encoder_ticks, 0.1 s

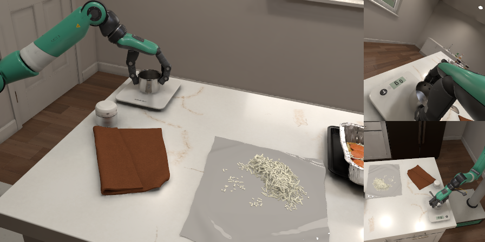R joints -33 1 124 -13 -80 14, 541 271 64, 17 5 -99, 95 28 17, 69, tips 22 10 153, 30 101 155, 6 99 155. Camera 904 -684 544, -21 82 -53, 96 29 7
1668,2065,3462,1904,1134,2208,69,22,10,153,30,101,155,6,99,155

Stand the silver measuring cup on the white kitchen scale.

1668,2062,3457,1903,1140,2209,55,22,23,153,30,93,154,6,95,154
